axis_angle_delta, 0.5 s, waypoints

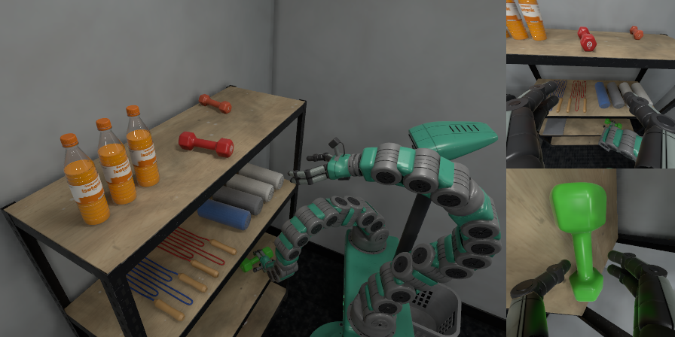R 592 -152 632, 54 -65 -53, 41 -34 85, 54, tips 0 -38 146, 12 33 147, -12 33 147. L 376 227 1538, 88 -28 -37, -31 -95 0, 97, tips 0 58 145, 12 -56 147, -12 -56 147. Camera 324 1015 2061, 21 -80 -56, -97 -25 0

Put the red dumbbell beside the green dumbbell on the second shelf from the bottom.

right position: -1.8 2.3 1.8; rotation: -0.64 0.54 -0.55 0.5; gripper: 5.6; thumb: 0.0 0.2 0.0; index: 0.0 0.3 0.0; middle: 0.0 0.4 0.0
left position: 0.0 0.0 0.0; gripper: 9.8; thumb: 0.0 0.0 0.0; index: 0.0 0.0 0.0; middle: 0.0 0.0 0.0
